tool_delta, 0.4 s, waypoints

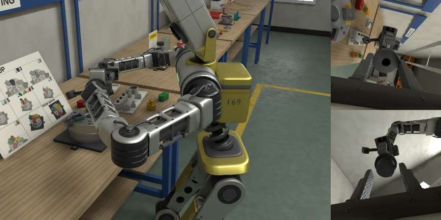R -219 472 1263, 7 -17 -98, 100 0 8, 54. L -216 465 1213, -7 18 98, -1 -98 18, 52. Base. Camera 725, 1 43 90, 100 -2 0

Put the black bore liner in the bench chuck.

R519506422496544500500 L506489513517498500490 B500500500
